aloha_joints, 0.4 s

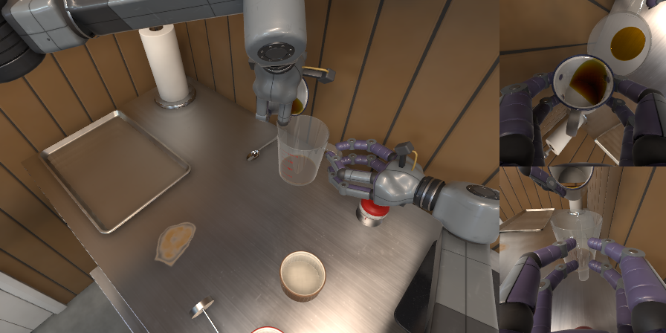R joints 78 32 -111 38 4 76 158, 807 -116 1013, 5 96 -28, 100 -5 0, 17, tips 22 -19 175, 22 17 175, -22 19 175, -22 -17 175. L joints 98 17 -87 67 -119 92 -108, 791 38 1124, 49 29 -82, -76 -31 -57, 69, tips 23 44 176, 22 -44 175, -22 -44 175, -22 45 176. Torso joints 658. Camera 365 -278 1517, 45 45 -77, 68 -73 -4
[1.715, 0.295, -1.521, 1.174, -2.078, 1.601, -1.888, 0.45, 0.023, 0.044, 0.176, 0.022, -0.044, 0.175, -0.022, -0.044, 0.175, -0.022, 0.045, 0.176, 1.368, 0.550, -1.937, 0.671, 0.072, 1.326, 2.759, 0.11, 0.022, -0.019, 0.175, 0.022, 0.017, 0.175, -0.022, 0.019, 0.175, -0.022, -0.017, 0.175, 0.658]

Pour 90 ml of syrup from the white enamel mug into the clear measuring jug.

[1.725, 0.272, -1.535, 1.157, -2.089, 1.622, -1.898, 0.36, 0.022, 0.018, 0.170, 0.022, -0.006, 0.165, -0.022, -0.006, 0.165, -0.022, 0.006, 0.165, 1.368, 0.552, -1.936, 0.675, 0.072, 1.324, 2.757, 0.01, 0.022, -0.007, 0.171, 0.022, 0.000, 0.168, -0.022, 0.004, 0.169, -0.022, -0.001, 0.169, 0.658]
